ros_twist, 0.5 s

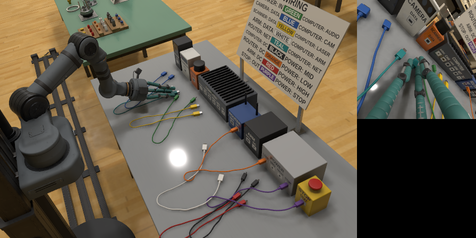R 622 270 21, 91 -6 -42, 42 -3 91, 21. Base. Camera 241 -908 963, 23 70 -67, 90 -42 -12

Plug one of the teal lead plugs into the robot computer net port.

twist: {linear: {x: 0.010, y: -0.063, z: 0.105}, angular: {x: 0.00, y: 0.00, z: 0.01}}
gripper: {position: 0.009}
cmd_vel: {linear: {x: 0.000, y: 0.000}, angular: {z: 0.000}}
